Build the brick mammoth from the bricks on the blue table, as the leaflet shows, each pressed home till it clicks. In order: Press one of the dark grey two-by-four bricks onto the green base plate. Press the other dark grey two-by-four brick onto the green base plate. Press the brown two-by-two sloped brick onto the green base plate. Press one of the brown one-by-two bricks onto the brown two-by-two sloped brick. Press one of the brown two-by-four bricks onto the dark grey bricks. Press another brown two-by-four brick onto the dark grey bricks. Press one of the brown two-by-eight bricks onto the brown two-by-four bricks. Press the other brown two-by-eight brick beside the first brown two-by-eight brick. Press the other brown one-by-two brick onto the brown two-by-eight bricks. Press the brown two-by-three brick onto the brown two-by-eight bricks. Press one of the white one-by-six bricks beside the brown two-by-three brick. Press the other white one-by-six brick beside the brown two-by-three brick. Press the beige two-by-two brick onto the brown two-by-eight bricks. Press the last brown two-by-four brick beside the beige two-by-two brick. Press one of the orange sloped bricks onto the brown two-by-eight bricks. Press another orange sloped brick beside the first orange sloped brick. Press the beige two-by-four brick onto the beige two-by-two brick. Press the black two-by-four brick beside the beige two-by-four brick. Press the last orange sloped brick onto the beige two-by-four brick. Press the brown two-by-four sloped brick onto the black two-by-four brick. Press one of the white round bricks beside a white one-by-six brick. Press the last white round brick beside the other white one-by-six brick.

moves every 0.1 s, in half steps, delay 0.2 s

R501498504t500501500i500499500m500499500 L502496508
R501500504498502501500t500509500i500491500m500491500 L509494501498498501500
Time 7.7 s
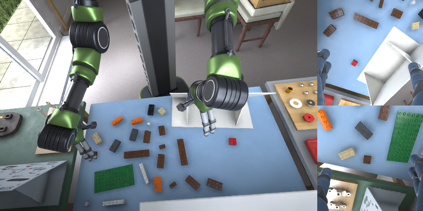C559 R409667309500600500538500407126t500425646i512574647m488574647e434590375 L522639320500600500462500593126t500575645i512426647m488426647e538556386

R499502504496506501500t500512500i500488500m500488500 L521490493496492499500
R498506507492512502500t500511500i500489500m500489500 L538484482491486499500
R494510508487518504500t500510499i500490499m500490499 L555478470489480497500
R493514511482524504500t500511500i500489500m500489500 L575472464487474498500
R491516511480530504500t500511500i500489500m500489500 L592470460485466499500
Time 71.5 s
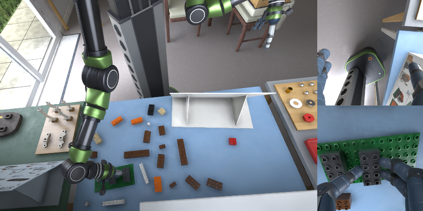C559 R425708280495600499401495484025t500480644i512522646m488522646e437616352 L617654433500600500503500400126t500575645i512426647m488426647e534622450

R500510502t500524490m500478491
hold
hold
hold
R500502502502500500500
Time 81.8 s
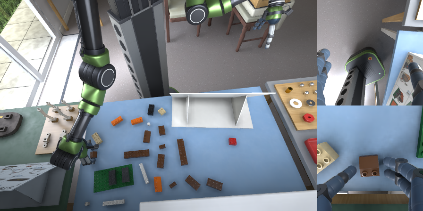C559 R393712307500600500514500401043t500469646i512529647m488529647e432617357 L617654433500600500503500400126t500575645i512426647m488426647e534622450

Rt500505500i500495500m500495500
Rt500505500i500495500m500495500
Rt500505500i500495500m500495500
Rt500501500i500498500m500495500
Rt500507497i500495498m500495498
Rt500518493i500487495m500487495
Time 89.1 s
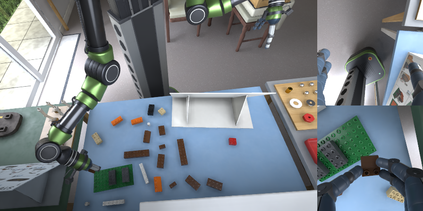C559 R404694287495600500405495530023t500480644i512518646m488522647e435619364 L617654433500600500503500400126t500575645i512426647m488426647e534622450

R509498485500550500500
R507500486500548500500
R509502485500548500500
R509504485500548502500
R509506485500550502500
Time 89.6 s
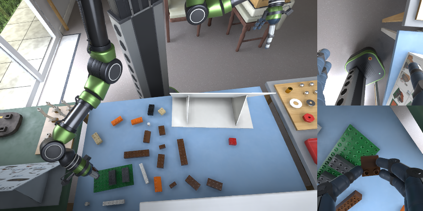C559 R406694284495600503420494560023t500480644i512518646m488522647e437620366 L617654433500600500503500400126t500575645i512426647m488426647e534622450

R509506485500550502500
R509510485500550500500
R509514485500550500500
R509518485500550500500
R509526483498548500500
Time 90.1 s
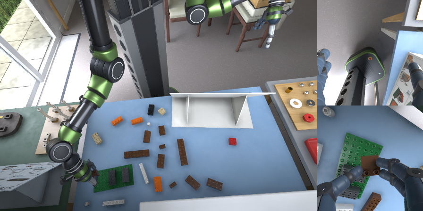C559 R408696281496600506445493583023t500480644i512518646m488522647e439620367 L617654433500600500503500400126t500575645i512426647m488426647e534622450

R509532483498548500500
R505540488498540500500
R504542492500530500500
R502540498
R502532500
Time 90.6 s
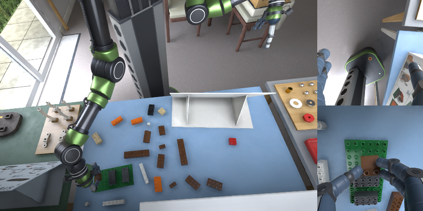C559 R410701278498600507474493596023t500480644i512518646m488522647e440620367 L617654433500600500503500400126t500575645i512426647m488426647e534622450

Rt500515495i500489497m500480492
R500510502
hold
hold
hold
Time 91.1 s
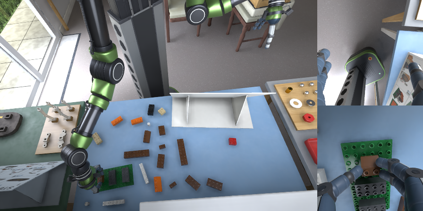C559 R410707277499600507482493598023t500479644i512518646m488522647e439620365 L617654433500600500503500400126t500575645i512426647m488426647e534622450

R498498500500500506500
R498498498501500510500
R498500498501498514500
R498500498501498516500
R498500498503498516500
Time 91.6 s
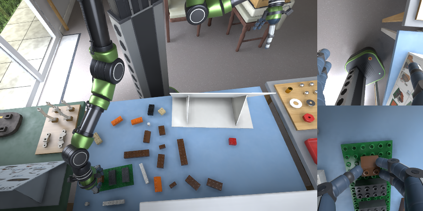C559 R410707277496600507482492598023t500479644i512518646m488522647e440620365 L617654433500600500503500400126t500575645i512426647m488426647e534622450

R500500498503498516500
R498500498503496516500
R498500498501496516500
hold
R498498500
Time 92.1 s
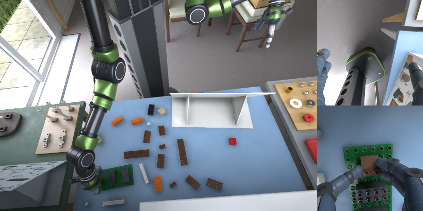C559 R409708276485598509481488597023t500479644i512518646m488522647e441620365 L617654433500600500503500400126t500575645i512426647m488426647e534622450

hold
hold
hold
R498502502502500500500
R498504504i500490496m500479491
R498506504
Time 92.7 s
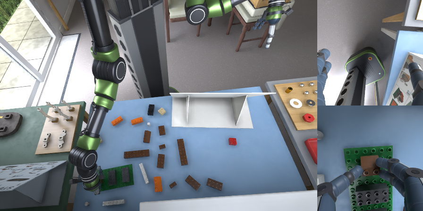C559 R409708276481598509480488597023t500479644i512518646m488522647e441620365 L617654433500600500503500400126t500575645i512426647m488426647e534622450

R500508504
R500506502
hold
Rt500519493i500488495m500478490
Rt500521491i500486494m500476489
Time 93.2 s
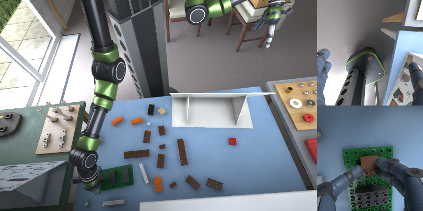C559 R409709276481598509481487597023t500479644i512518646m488521646e441620364 L617654433500600500503500400126t500575645i512426647m488426647e534622450

Rt500524490i500484494m500474488
hold
hold
R500502502500500502500
hold
R500502504498498502500
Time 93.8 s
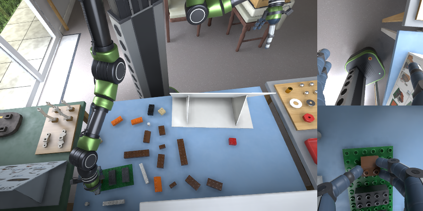C559 R409709276481598509481487597023t500480644i512518646m488521646e441620364 L617655433500600500503500400126t500575645i512426647m488426647e534622450

R500502504498498502500
hold
hold
hold
hold
